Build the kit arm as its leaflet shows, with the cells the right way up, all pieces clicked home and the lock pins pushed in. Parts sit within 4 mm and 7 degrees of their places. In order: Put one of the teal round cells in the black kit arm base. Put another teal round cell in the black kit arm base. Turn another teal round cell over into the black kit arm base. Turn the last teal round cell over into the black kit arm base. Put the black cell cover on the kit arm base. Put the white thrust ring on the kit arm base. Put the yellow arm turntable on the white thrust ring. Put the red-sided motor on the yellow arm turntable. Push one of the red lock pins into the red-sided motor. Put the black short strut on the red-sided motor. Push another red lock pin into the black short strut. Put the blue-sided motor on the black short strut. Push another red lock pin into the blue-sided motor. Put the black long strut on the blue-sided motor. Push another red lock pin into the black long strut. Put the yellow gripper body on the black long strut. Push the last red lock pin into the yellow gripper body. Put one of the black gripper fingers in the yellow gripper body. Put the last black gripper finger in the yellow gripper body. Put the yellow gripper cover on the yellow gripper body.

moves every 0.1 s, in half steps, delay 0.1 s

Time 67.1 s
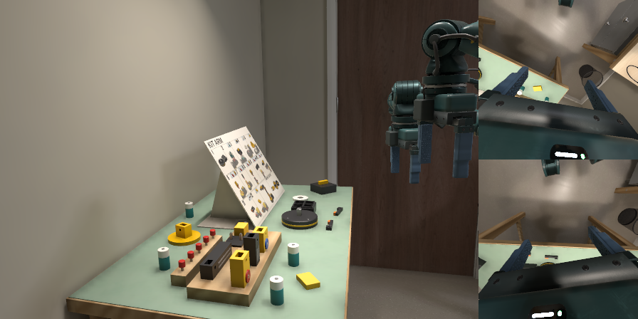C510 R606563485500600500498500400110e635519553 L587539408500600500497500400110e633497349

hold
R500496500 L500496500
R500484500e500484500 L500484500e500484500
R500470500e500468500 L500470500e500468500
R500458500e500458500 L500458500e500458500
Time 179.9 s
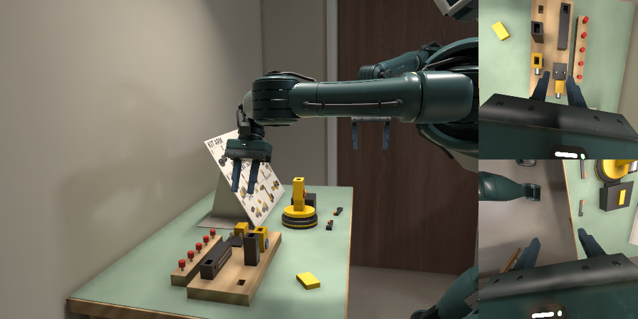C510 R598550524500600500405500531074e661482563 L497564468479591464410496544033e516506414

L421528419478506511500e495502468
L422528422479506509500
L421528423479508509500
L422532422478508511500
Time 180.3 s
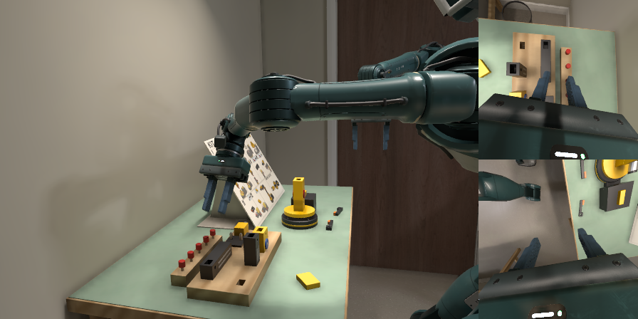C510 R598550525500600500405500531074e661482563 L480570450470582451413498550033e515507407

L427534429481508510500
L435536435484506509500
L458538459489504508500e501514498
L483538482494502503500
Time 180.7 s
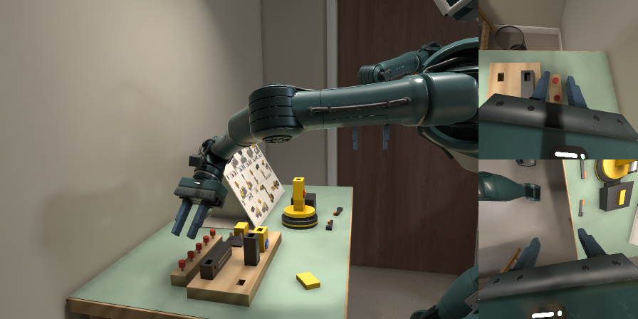C510 R598550524500600500405500531074e661482563 L465577435463573442416499554033e514511402

L496524495
hold
L499502502
hold
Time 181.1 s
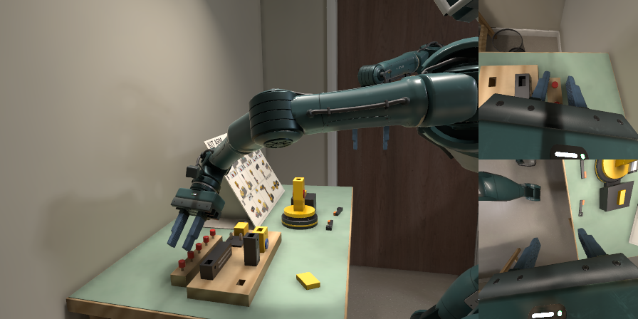C510 R598550524500600500405500531074e661482563 L463581434462571441416500554033e515513404

hold
L502512501
L504524502
L502532501
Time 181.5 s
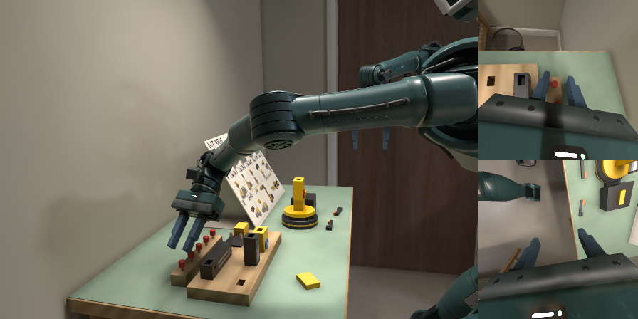C510 R598550524500600500405500531074e661482563 L464583434462571441416499554033e515514404

L501534498
L501530498
L500518500
L499510502
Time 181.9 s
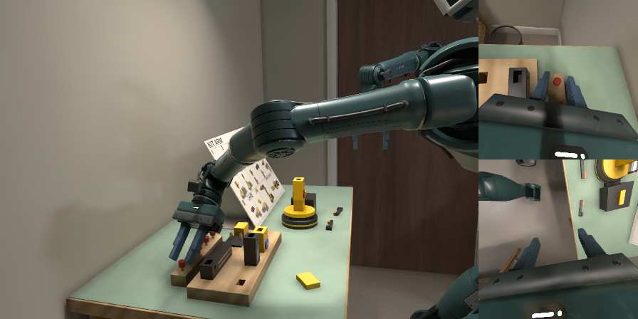C510 R598550524500600500405500531074e661482563 L464590434462571441416500554033e515518406

hold
L500500500
L500498500500500500467
L500498500
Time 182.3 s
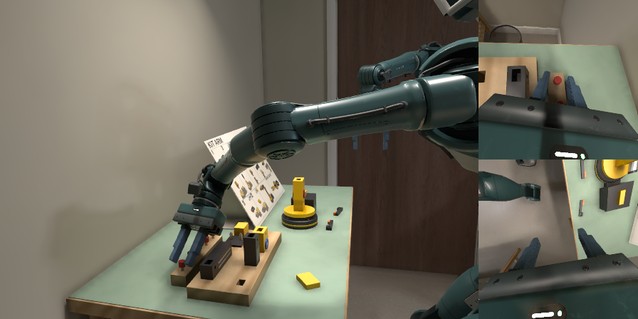C510 R598550524500600500405500531074e661482563 L464591434462571441416500554033e515519406

hold
hold
hold
hold
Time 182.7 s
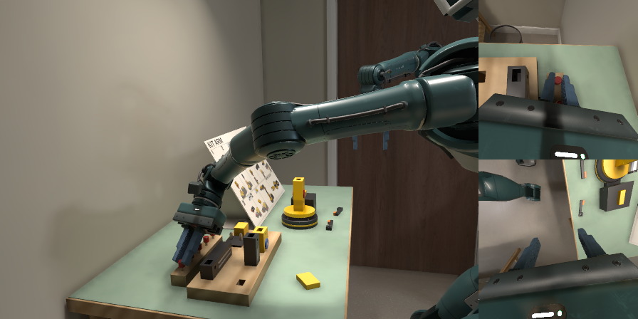C510 R598550524500600500405500531074e661482563 L464591434462571441416500554014e515519406

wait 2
L500490500
L500478500
L500462500
L503454499502500501500
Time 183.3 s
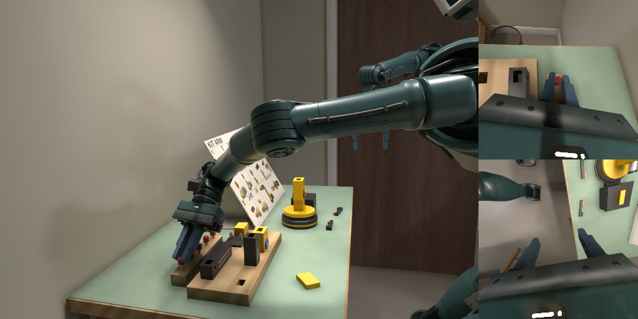C510 R598550524500600500405500531074e661482563 L464588434461571441416499554014e515517405

L515452501505496503500
L529454504510490503500
L548460508518482505500e497472467
L563468509526478507500e498474462
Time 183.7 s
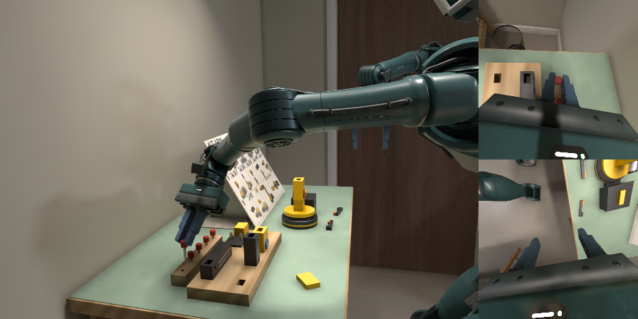C510 R598550524500600500405500531074e661482563 L467578435462573443414496552014e514512400

L571470511528476508500
L572470514529474509500
L570478517529476509500
L568482521527476510500
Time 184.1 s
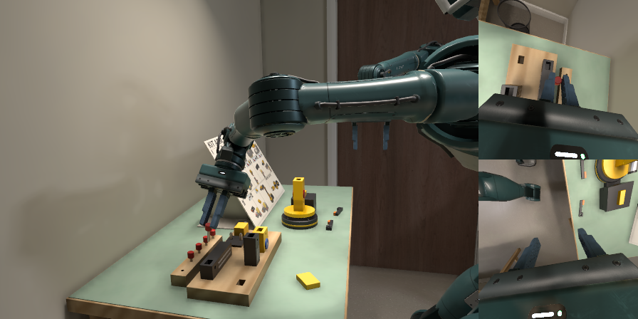C510 R598550524500600500405500531074e661482563 L482571437466581453408481534014e514508392

L568486525528474508500
L566490529529474509500
L564496532529476509500
L562500538528476508500e499504506
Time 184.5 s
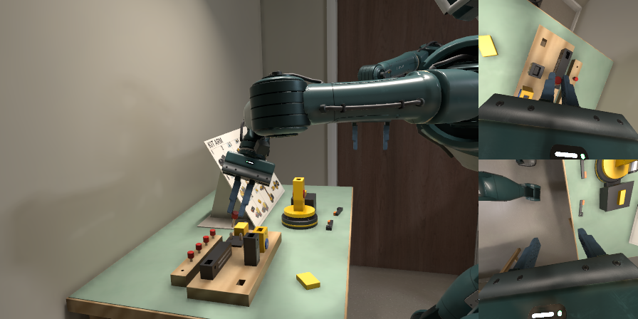C510 R598550524500600500405500531074e661482563 L496567443467588465406469511014e515508387

L562506545528476508500e499506520
L559510547529476509500e499512520
L557516551529476509500e499516531
L556518553529476509500
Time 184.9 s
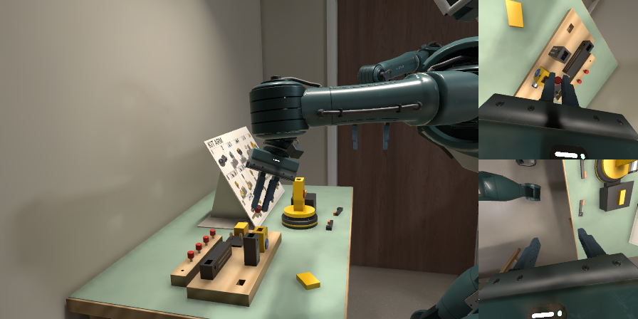C510 R598550525500600500405500531074e661482563 L510568452466591478408462487014e514510390

L556520557528476511500
L556520557528476511500
L557520555529476509500
L555520554529476509500
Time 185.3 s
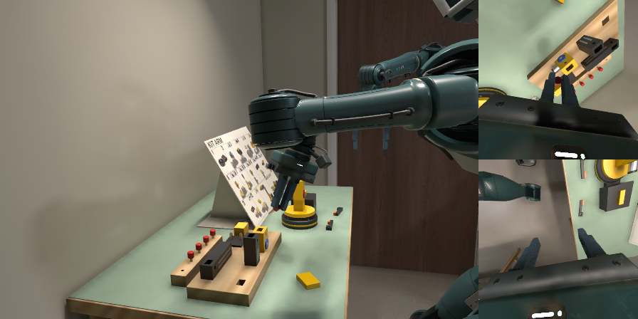C510 R598550525500600500405500531074e661483563 L522573464461592491416461462014e514515400

L554520556529476509500
L552518555529478509500
L553518553528478511500
L555520554528476511500e523530562
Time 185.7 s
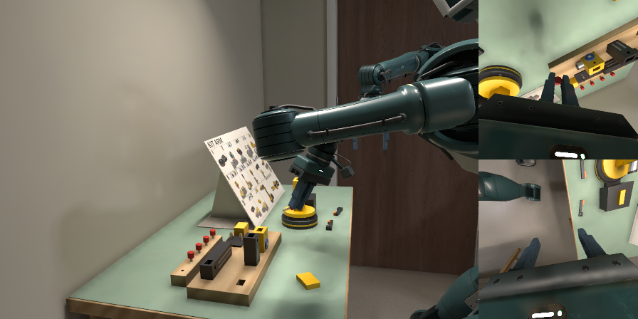C510 R598550525500600500405500531074e661483563 L534577476455589503428466440014e517522411

L555518554529476509500e529530564
L555518554529476509500e536534565
L553520553528476511500
L553518553528478511500
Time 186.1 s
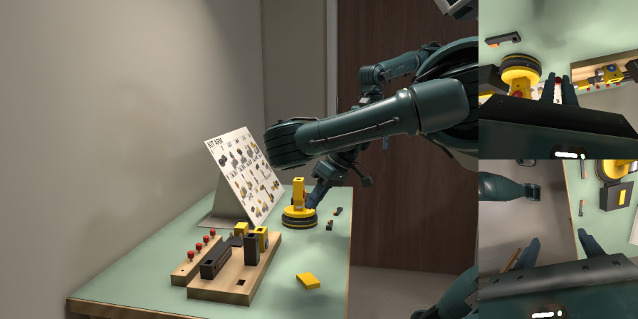C510 R598550524500600500405500531074e661482563 L545581488447584513443476422014e523529426

L553516553529478509500
L553516553529476509500
L548516551527478510500e555526554
L534514546525482509500e547516543
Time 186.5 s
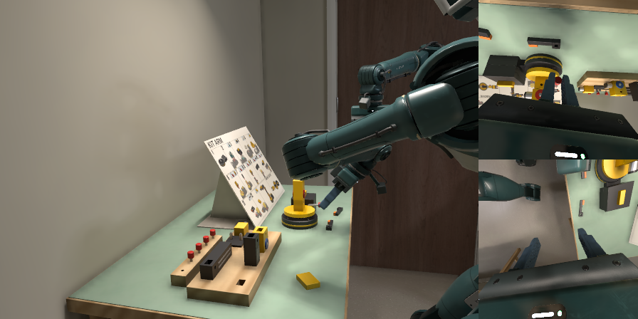C510 R598550524500600500405500531074e661482563 L557585500438576520460491409014e535538439

L506508535516488504500
R500500500 L483504523508494502500
L483502511
hold
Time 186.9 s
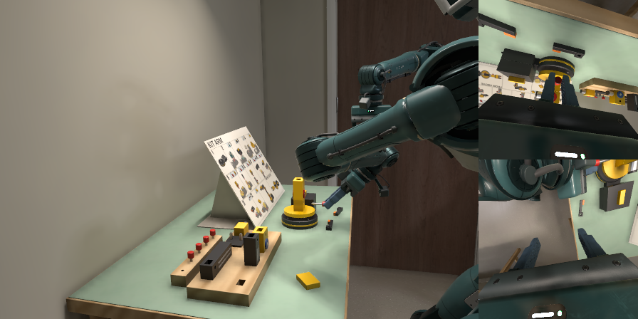C510 R598550524500600500405500531074e661482563 L559587508433571522470501405014e541540445

hold
hold
L493498501
L487496502
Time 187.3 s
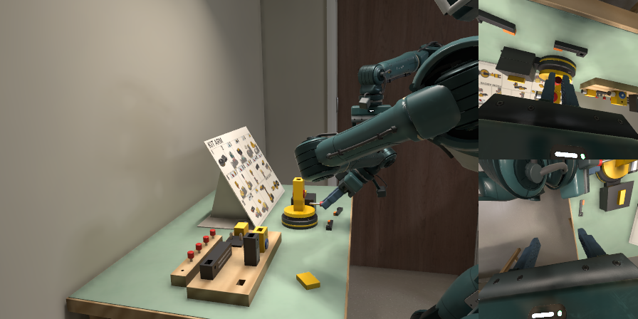C510 R598550525500600500405500531074e661482563 L558587508433570522469501405014e540540445

L485496503
L484498505
L486498506
L486500504
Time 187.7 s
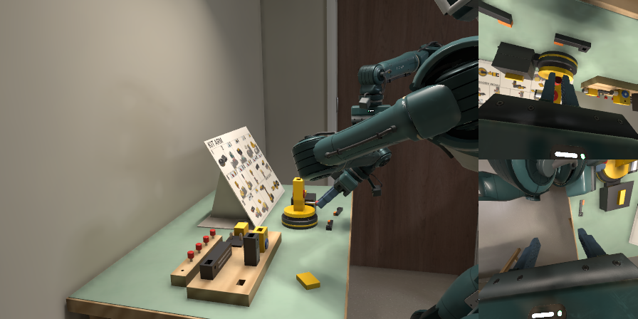C510 R598550525500600500405500531074e661482563 L555586509433570522469501405014e539539444

L489500503
L494500503
hold
hold
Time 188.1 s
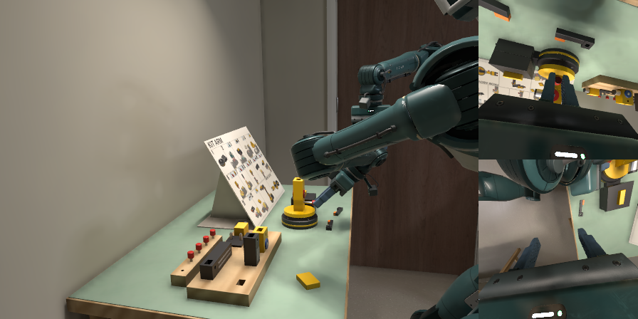C510 R598550525500600500405500531074e661482563 L553586510433570522469501405014e538539443

L500500500
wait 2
L496500500
L490500501
L483500507
L477500508
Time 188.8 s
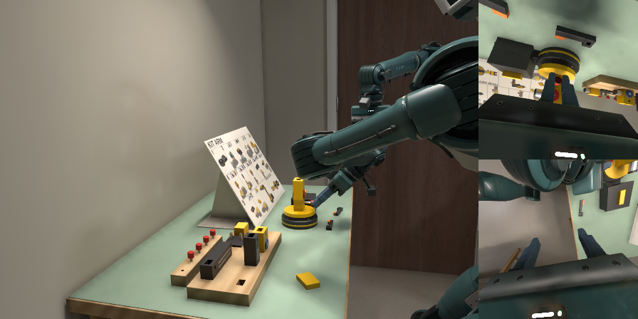C510 R598550525500600500405500531074e661482563 L552586510433570523469501405014e538538443

L478500507
L484500505
L488500505
L492500502
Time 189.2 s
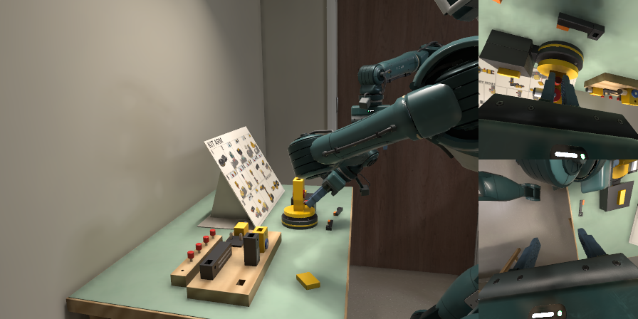C510 R598550525500600500405500531074e661482563 L547586512433570522469501405014e537538442

hold
hold
L497500501501500503516
hold
L497500501500502500500
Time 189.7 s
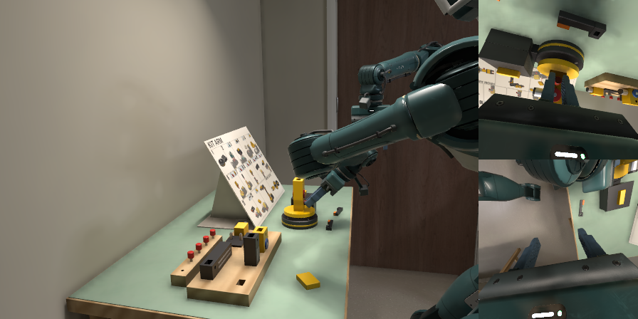C510 R598550524500600500405500531074e661482563 L547586512432570522469501405018e536538442

hold
hold
hold
L514500496e503498506
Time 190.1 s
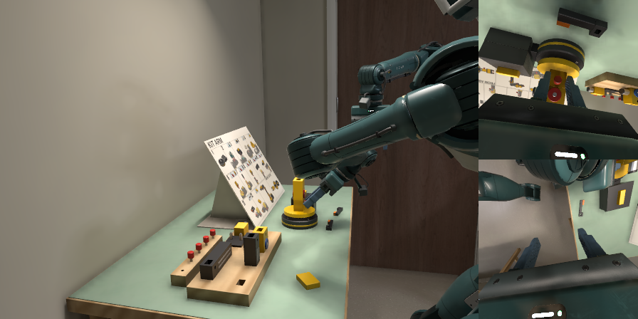C510 R598550525500600500405500531074e661482563 L547586512433570523468501405030e536537442

L526500489e505500507
L533494481498504499500e503500504
L530488473495510497522
R500500500 L505478466489518494500
